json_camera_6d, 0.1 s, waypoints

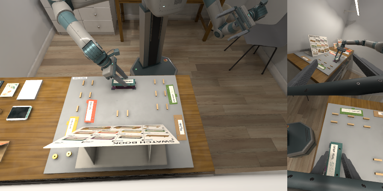R -109 -88 823, 46 44 77, 3 86 -51, 47. L 439 -371 747, -88 43 -20, -45 -89 7, 128. Base. Camera 722, 2 -52 -86
{"right": {"position": [-0.109, -0.088, 0.823], "rotation": [0.885, -0.261, -0.385, 0.030, 0.857, -0.514], "gripper": 0.047}, "left": {"position": [0.439, -0.371, 0.747], "rotation": [0.150, -0.149, -0.977, -0.453, -0.889, 0.066], "gripper": 0.128}, "base": [0.000, 0.000, 0.000]}

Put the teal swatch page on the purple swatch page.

{"right": {"position": [-0.110, -0.087, 0.826], "rotation": [0.887, -0.266, -0.377, 0.040, 0.858, -0.512], "gripper": 0.041}, "left": {"position": [0.439, -0.371, 0.747], "rotation": [0.151, -0.150, -0.977, -0.453, -0.889, 0.067], "gripper": 0.128}, "base": [0.000, 0.000, 0.000]}
